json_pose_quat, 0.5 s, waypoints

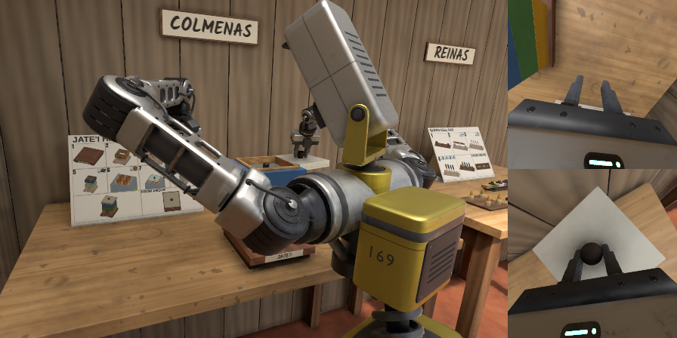R 644 -467 1007, 42 -25 -87, -52 -86 0, 35. L 440 200 1062, 0 -1 -100, 25 97 -1, 34. Base. Camera -301 548 1292, 75 -61 -25, -62 -79 4
{"right": {"position": [0.644, -0.467, 1.007], "rotation": [0.068, 0.931, -0.258, 0.247], "gripper": 0.035}, "left": {"position": [0.440, 0.200, 1.062], "rotation": [0.000, 0.126, 0.992, -0.003], "gripper": 0.034}, "base": [0.000, 0.000, 0.000]}

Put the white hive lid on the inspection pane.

{"right": {"position": [0.586, -0.376, 1.094], "rotation": [0.030, 0.959, -0.110, 0.258], "gripper": 0.025}, "left": {"position": [0.439, 0.201, 1.062], "rotation": [0.001, 0.126, 0.992, -0.004]}}
